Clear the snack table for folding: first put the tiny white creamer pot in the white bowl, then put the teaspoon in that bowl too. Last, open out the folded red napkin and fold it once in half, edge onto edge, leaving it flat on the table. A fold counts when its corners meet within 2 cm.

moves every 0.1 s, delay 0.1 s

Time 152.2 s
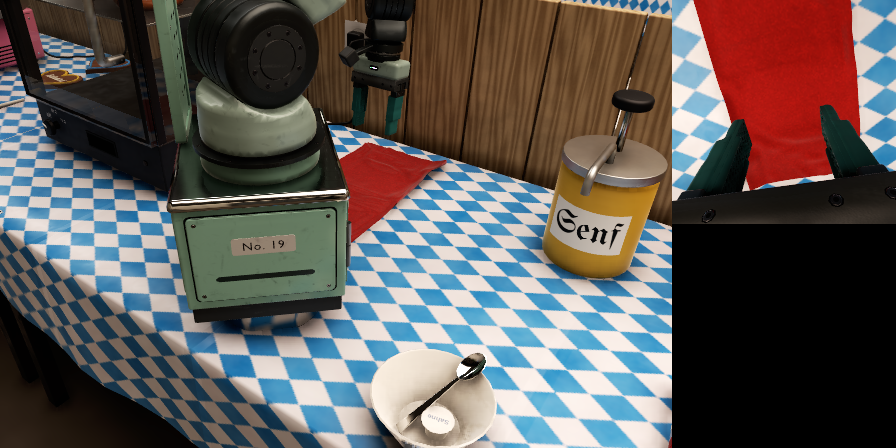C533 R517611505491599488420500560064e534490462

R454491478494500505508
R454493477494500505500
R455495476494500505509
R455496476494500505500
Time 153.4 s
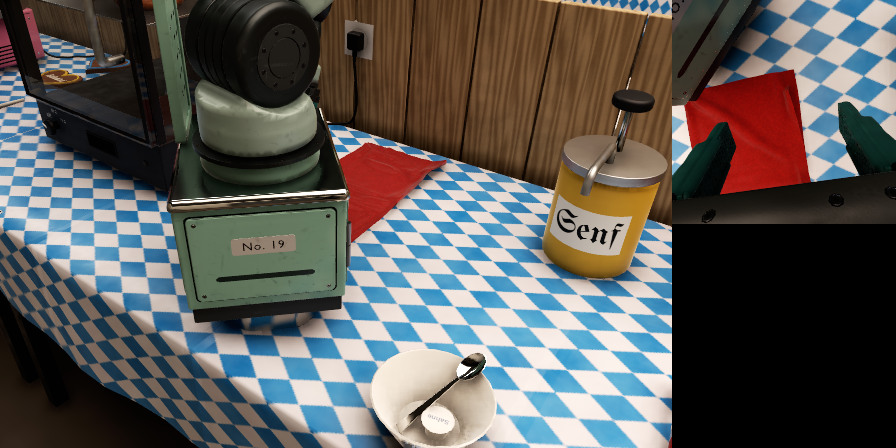C533 R475604484478593470420500560094e523485467

R494515498503500498500
R489529496506500496500
R486540495507500495500
R485543495507500494500
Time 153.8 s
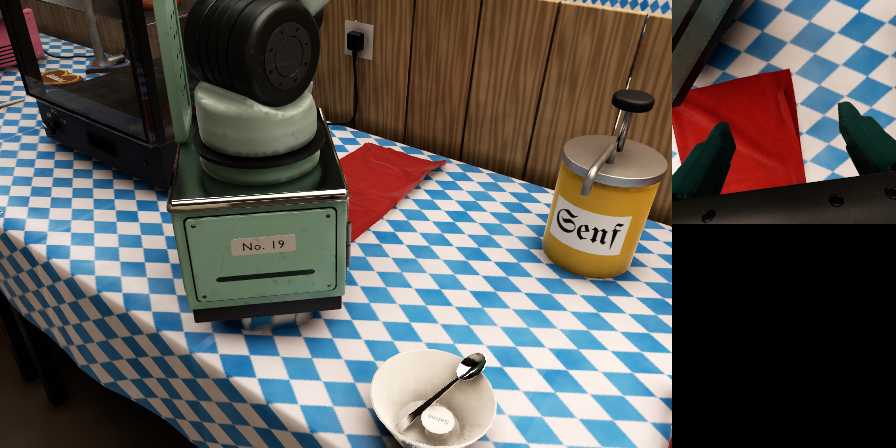C533 R472611483480595474420500560094e518486473

R487537495507500495500e440510535
R489530496506500496500e435508527
R490526496505500496500
R491522498504500497500
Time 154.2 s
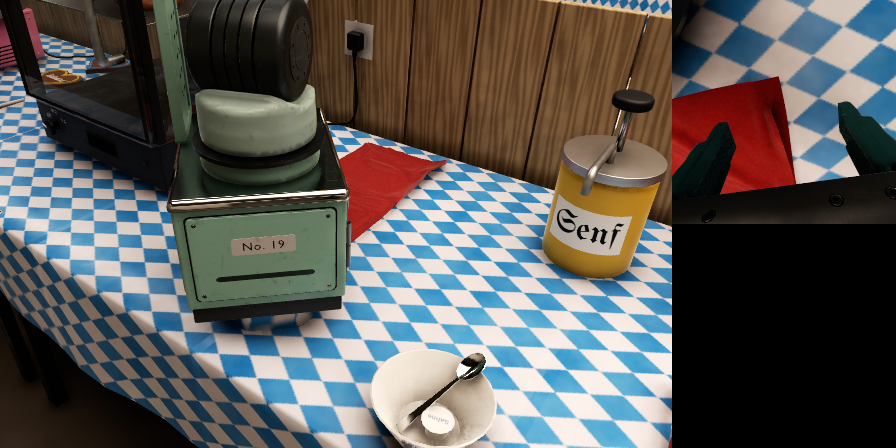C533 R466629481488598484420500560094e494491488

R492518499503500498500
R493515501
R492513502
R491509505
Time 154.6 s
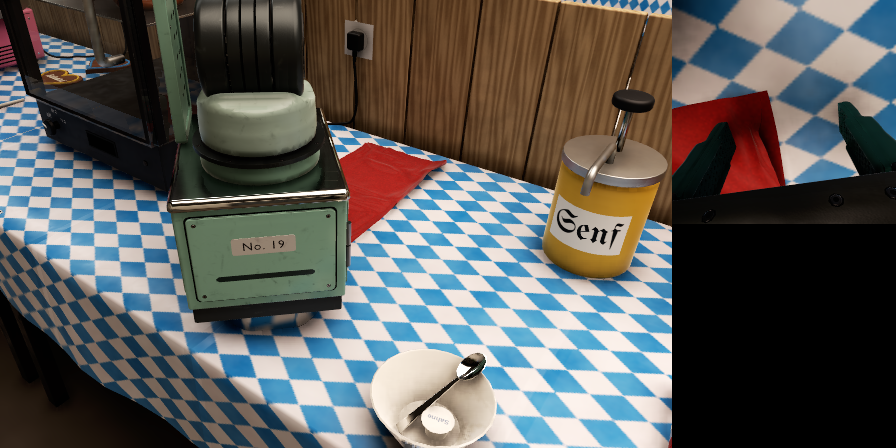C533 R463637481490599487420500560094e472497494

R489505506
R487502509
R488499509
R490493508
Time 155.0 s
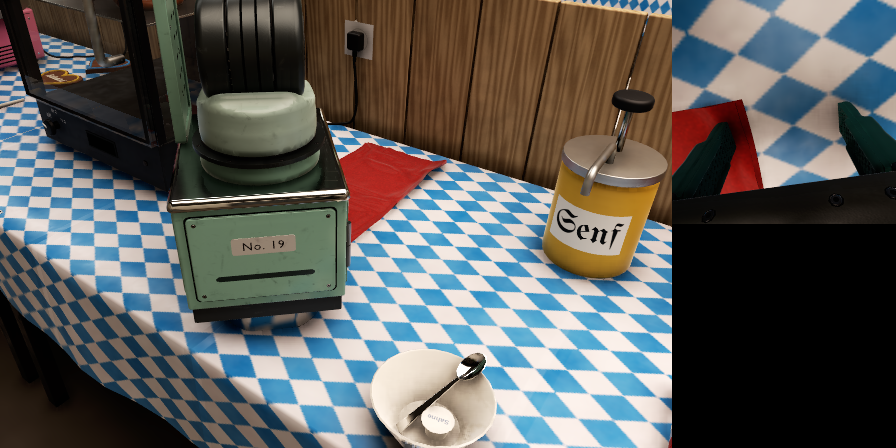C533 R458639483490599487420500560094e469500495

R493486507
R499477504
R506470501e531475484
R511469499e535475481
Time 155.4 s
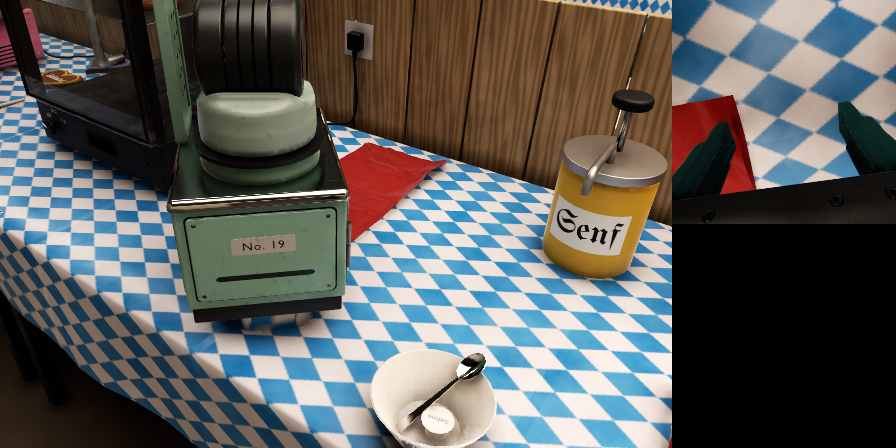C533 R456631486490599487420500560094e474494492

R512473498e533479481
R508485498500499500500e520489488
R503495499e508496496
R500500499500500500500e502500500
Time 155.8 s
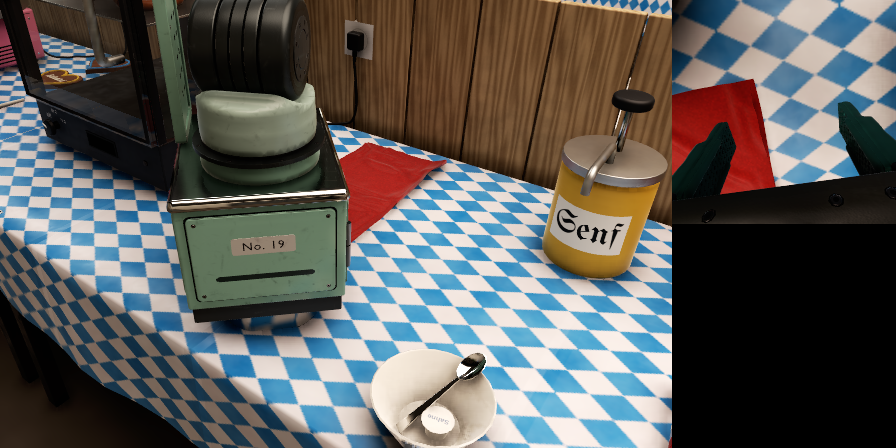C533 R460622485491599487420500560094e486486485

R500500500
hold
R501499501
R506491503
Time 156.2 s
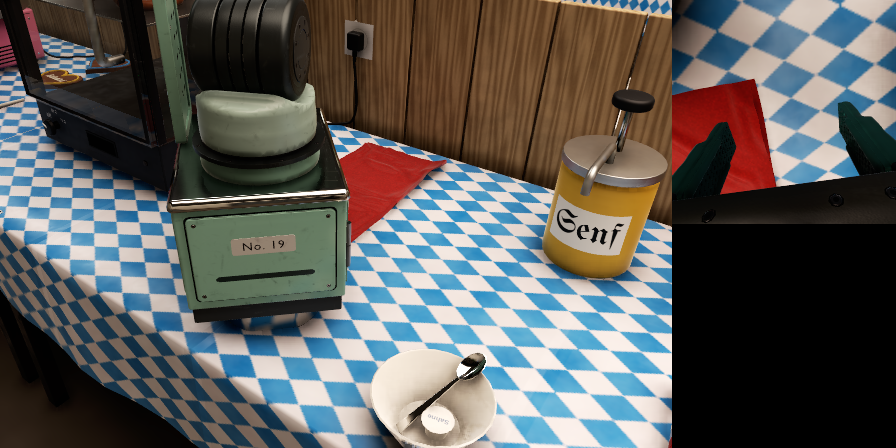C533 R460622485491599487420500560094e487486485

R512481505
R518472507
R521467508
R523465509
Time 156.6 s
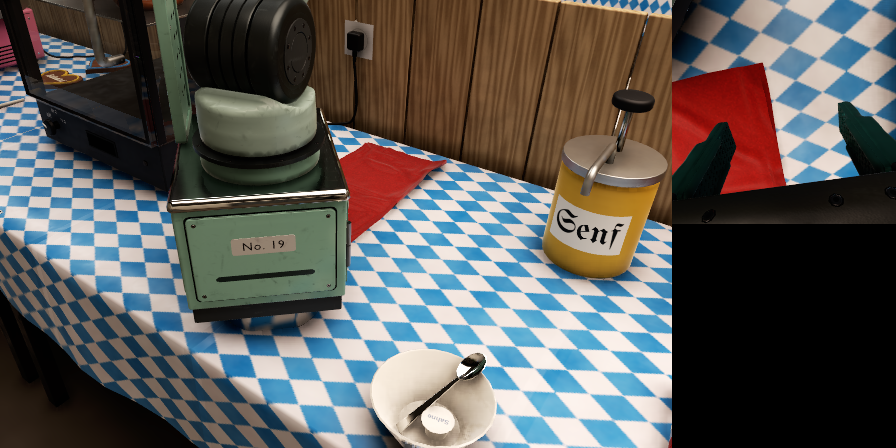C533 R466613488491599488420500560094e497481478

R522466509
R518472508
R513480506
R508489503
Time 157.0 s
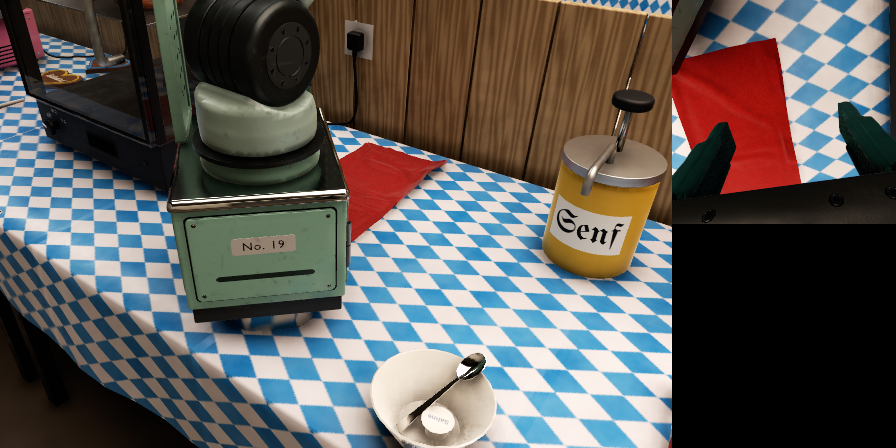C533 R474599491491599488420500560094e508474464

hold
R500500500
hold
hold
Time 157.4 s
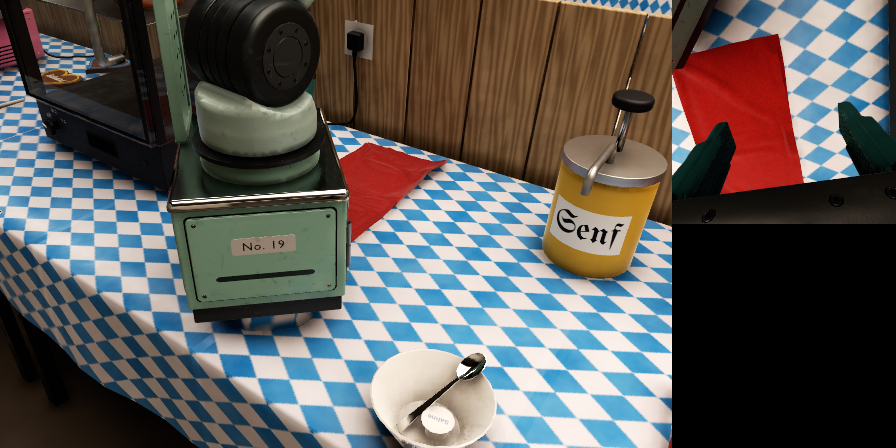C533 R476598492490599487420500560094e510473462

hold
hold
hold
hold
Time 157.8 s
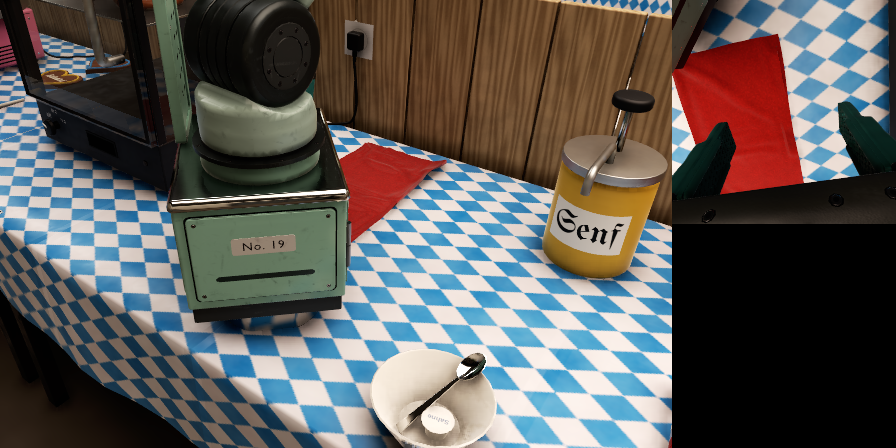C533 R476598492490599487420500560094e510473462

hold
hold
hold
hold
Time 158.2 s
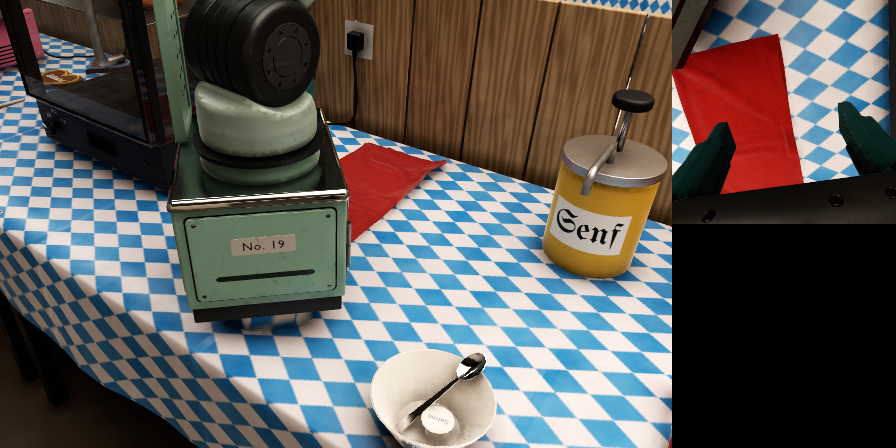C533 R476598492490599487420500560094e510473462

done
